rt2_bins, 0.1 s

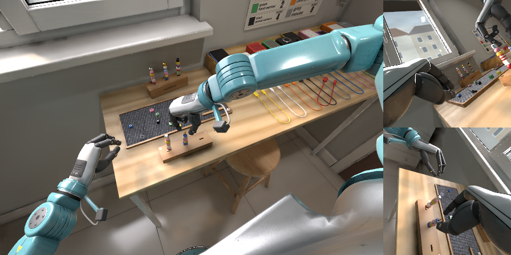R 444 -170 102, 0 0 -100, 76 65 0, 11, tips 15 29 125, 15 65 126, 7 43 73. L 519 21 55, 50 -64 -59, -54 30 -79, 2, tips 15 -38 124, 21 -55 125, 4 -56 125. Base. Camera 167 -36 522, 52 -29 -80, -49 -87 0

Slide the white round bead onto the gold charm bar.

0 128 128 130 128 128 128 230 128 129 127 128 127 127 128 128 128 128 128 128 128 128 128 249 128 128 128 128 128 128 128 128 128 128 128 128
